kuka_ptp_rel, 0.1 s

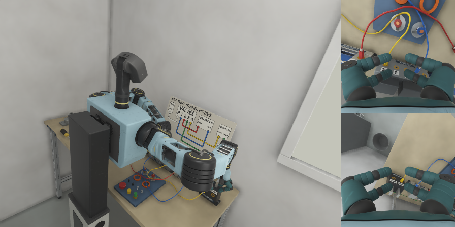R joints 58 122 -66 132 -81 76 73, 270 -450 220, 0 0 -100, -50 87 0, 22, tips 19 -19 109, 19 19 109, -19 19 109, -19 -19 109. L joints 90 9 -107 109 84 -74 30, 326 -44 120, 1 -1 -100, -34 94 -2, 22, tips 19 19 109, 19 -19 109, -19 -19 109, -19 19 109. Torso joints 826. Base. Camera -439 -681 856, 72 57 -39, 66 -73 15

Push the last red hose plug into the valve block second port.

R: GRIP(22.2)
L: PTP_REL {A1 0.36, A2 3.78, A3 -0.55, A4 3.23, A5 -0.85, A6 -0.02, A7 3.08}
